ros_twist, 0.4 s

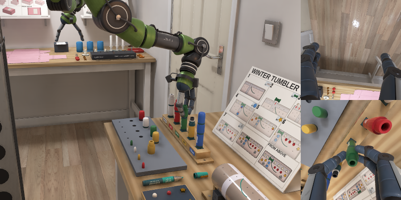R 537 -214 97, 1 -1 -100, 79 61 0, 15, tips 0 -16 144, 12 17 146, -12 16 146. L 253 741 238, 0 0 -100, -100 0 0, 126, tips 0 75 145, 12 -74 147, -12 -74 147. Base. Camera 22 -1178 519, 34 88 -33, 93 -36 2

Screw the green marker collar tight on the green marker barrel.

right_twist: {linear: {x: -0.001, y: 0.001, z: -0.002}, angular: {x: -0.01, y: -0.01, z: -0.73}}
right_gripper: {position: 0.000}
right_thumb: {thumb_x: 0.000, thumb_y: 0.000, thumb_z: 0.000}
right_index: {index_x: 0.000, index_y: 0.000, index_z: 0.000}
right_middle: {middle_x: 0.000, middle_y: 0.000, middle_z: 0.000}
left_twist: {linear: {x: 0.000, y: 0.000, z: 0.000}, angular: {x: 0.00, y: 0.00, z: 0.00}}
left_gripper: {position: 0.126}
left_thumb: {thumb_x: 0.000, thumb_y: 0.000, thumb_z: 0.000}
left_index: {index_x: 0.000, index_y: 0.000, index_z: 0.000}
left_middle: {middle_x: 0.000, middle_y: 0.000, middle_z: 0.000}
cmd_vel: {linear: {x: 0.000, y: 0.000}, angular: {z: 0.000}}
